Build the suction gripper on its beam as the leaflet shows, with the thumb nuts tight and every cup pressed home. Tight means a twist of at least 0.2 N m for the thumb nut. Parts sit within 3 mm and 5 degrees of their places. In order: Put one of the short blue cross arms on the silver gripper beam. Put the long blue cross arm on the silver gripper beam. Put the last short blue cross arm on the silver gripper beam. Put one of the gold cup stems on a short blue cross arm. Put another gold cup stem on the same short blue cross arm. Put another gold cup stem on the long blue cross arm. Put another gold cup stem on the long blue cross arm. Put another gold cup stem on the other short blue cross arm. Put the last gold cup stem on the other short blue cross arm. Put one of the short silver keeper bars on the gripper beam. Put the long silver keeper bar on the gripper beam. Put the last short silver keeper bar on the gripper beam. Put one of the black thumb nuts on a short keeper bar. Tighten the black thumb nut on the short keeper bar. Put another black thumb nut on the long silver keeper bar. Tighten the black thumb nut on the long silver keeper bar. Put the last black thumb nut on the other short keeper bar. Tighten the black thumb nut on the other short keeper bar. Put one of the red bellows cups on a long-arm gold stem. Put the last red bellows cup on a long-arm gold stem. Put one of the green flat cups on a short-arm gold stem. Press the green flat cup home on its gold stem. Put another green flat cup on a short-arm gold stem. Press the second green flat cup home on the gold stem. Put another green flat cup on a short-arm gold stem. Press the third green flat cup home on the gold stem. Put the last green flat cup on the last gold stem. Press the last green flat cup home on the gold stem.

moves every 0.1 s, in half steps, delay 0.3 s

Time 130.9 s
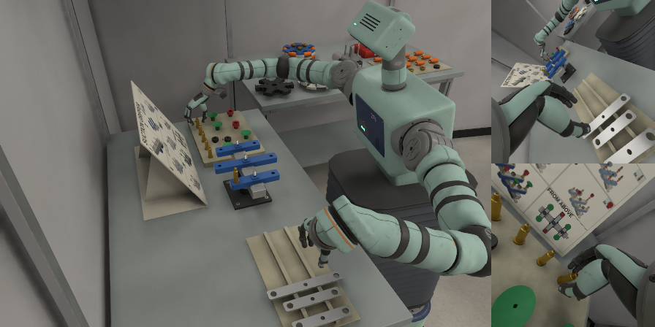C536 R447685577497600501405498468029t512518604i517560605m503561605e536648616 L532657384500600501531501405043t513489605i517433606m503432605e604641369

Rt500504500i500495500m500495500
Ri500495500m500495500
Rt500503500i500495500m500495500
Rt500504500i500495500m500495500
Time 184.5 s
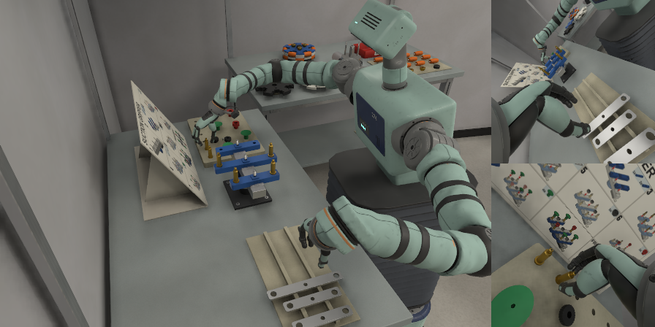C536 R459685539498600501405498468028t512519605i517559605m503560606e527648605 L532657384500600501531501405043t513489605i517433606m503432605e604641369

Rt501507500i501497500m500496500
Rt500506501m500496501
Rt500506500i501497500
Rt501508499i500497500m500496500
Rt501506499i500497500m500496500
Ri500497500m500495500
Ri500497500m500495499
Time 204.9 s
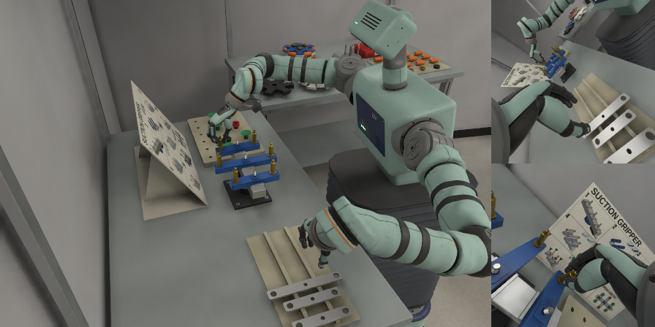C536 R476661500496600495405495468006t511530604i519549606m503549605e514632580 L532658384500600501531501405043t513489605i517433606m503432605e604641369

Rt500498500i500502500m500503500
Rt500497500i500503500m500503500
Rt501492500i500509500m500509500
Rt501492500
Rt502494500i499506500
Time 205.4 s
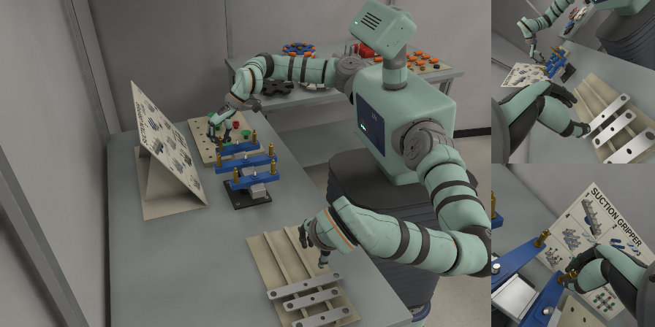C536 R476661500496600495405495468011t511528604i519551606m503551605e514632580 L532658384500600501531501405043t513489605i517433606m503432605e604641369

hold
Lt500497500i500502500m500502500
R502492502 L502498502t500494500i500505500m500505500
R502484502 L502502502i500505500
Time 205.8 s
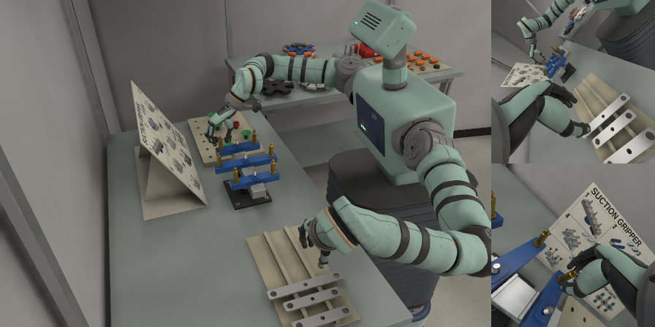C536 R476661500496600495405495468027t512520604i518560606m503559605e514632580 L532658384500600501531501405043t513489605i517433606m503432605e604641369

R504468502 L502508500t500498500i500502500m500501500
R504454502 L502512500t500490498i500506499m500503499
R502442506 L502518498t500499500i500502500m500501500
R502434516 L502524498t500493499i500506499m500503500
R499450544 L504528498t500503500i500498500m500501500
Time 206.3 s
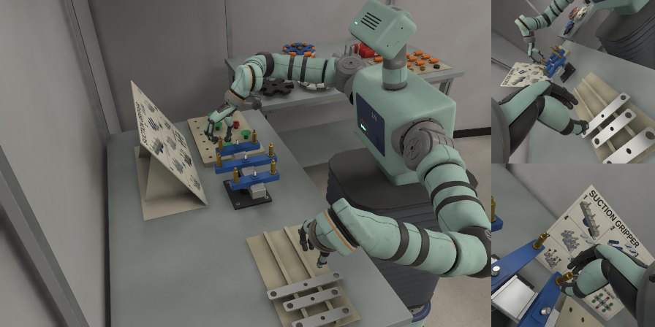C536 R476656500496600495405495468027t513520604i518560606m503559605e514629579 L532659383500600502531502405034t513484605i517438606m503436605e604642369

R498476574502500500500 L506532496
R494494594 L506532498
R495504600502500498500 L504532498
R495510602 L504532496
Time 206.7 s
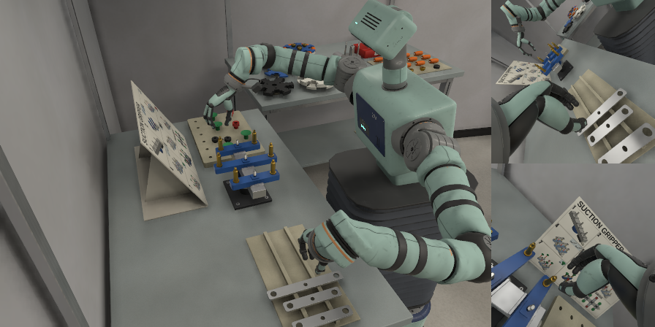C536 R476646504496600495405495468027t513520604i518560606m503559605e516624583 L532665382500600502531502405026t513479604i517442605m503439605e605646370

R493512602504500500500 L504530496
R495512600504500500500 L504526498
R497514598e548514561 L504524500
R497512598502500498500 L504522500
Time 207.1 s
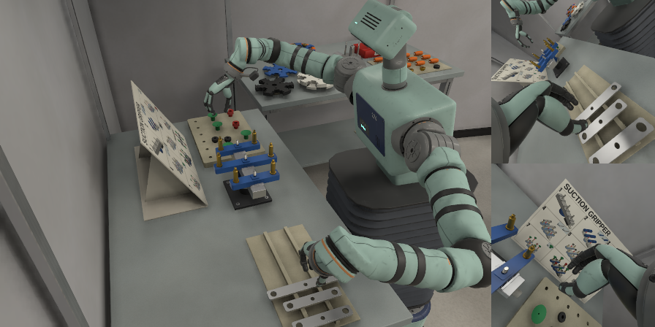C536 R474647528497600497405496468027t513520604i518560606m503559605e526625604 L532674381500600502531502405031t513482604i517439605m503439605e606652370

R495508598 L502518500
R493508600504500500500 L502514500
R493510598 L502514502e494520504
R494520590 L502514502
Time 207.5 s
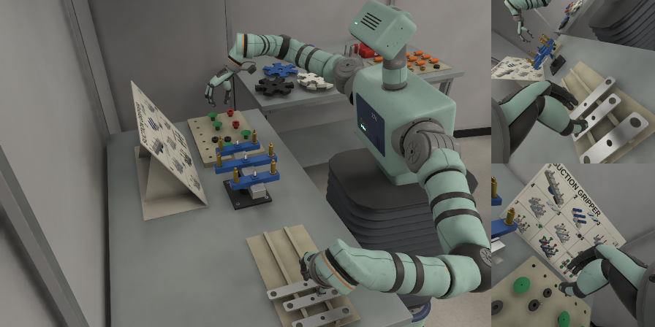C536 R473650550497600498405497468027t513520604i518560606m503559605e538627618 L533680380500600502531502405031t513482604i517439605m503439605e607656371

R494530580502502498500 L500512502
R496544560 L500510500
R497558536502500500500 L502512500
R498558518 L504512500
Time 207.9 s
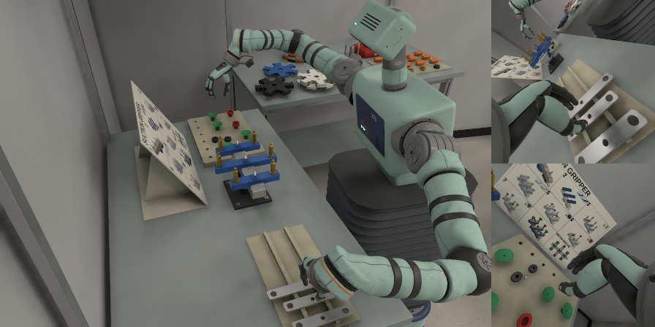C536 R471653568497600500405497468027t513520604i518560606m503559605e548625624 L533683380500600502531502405031t513482604i517439605m503439605e606658372

R500550506 L502510500
R502534500 L502508502
R504520500 L502504502
R504510500 L502500502
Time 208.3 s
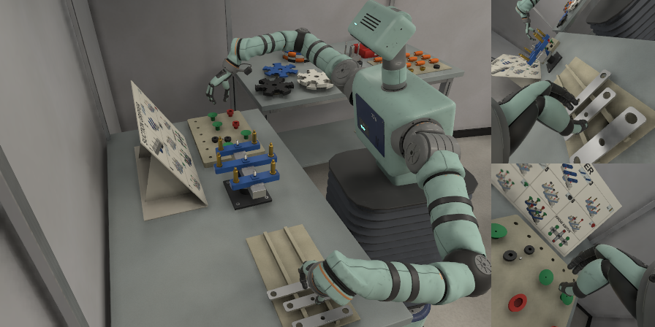C536 R470666577498600501405498468027t513520604i518560606m503559605e553627627 L533687380500600502531501405031t513482604i517439605m503439605e607661372

hold
hold
hold
hold
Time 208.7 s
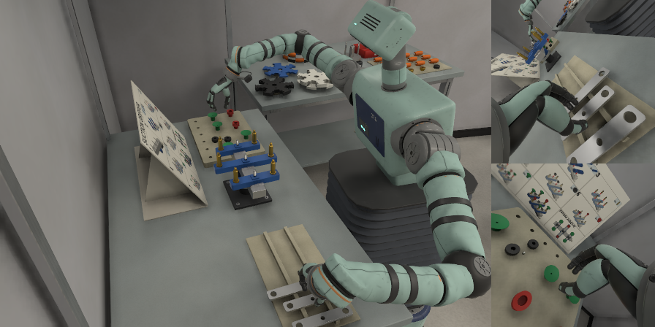C536 R470671577498600501405498468027t513520604i518560606m503559605e553628628 L532688380500600501531501405031t513482604i517439605m503439605e607662372

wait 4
R502498502 L502502502
L504508502
L504510502
L504512502
L504510502
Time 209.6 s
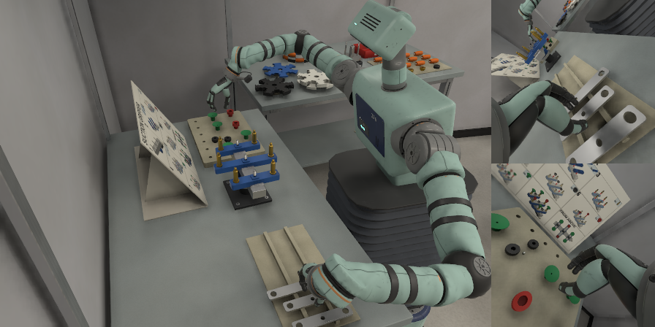C536 R470671577498600501405498468027t513520604i518560606m503559605e553628628 L532689381500600501531501405031t513482604i517439605m503439605e607662373

L504506502
hold
L502500500
Lm501499501
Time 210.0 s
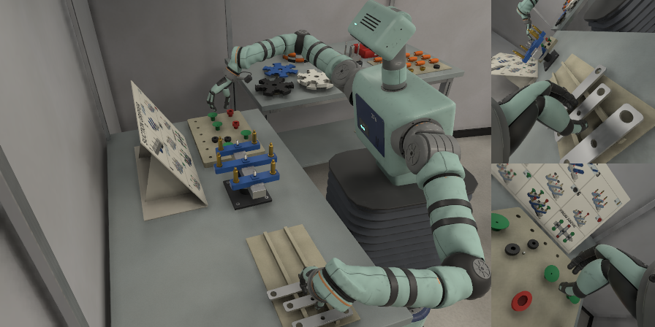C536 R470671577498600501405498468027t513520604i518560606m503559605e553628628 L533692381500600501531501405030t513482604i517439605m503440605e607664373

hold
Lt500498500i500502500m500501501
Lt500496500i500504500m500504500
Li500504500m500505500
Lt500497500i500504500m500505500
Lt500497500i500504500m500505500
Lt500502500i500504500m500499500
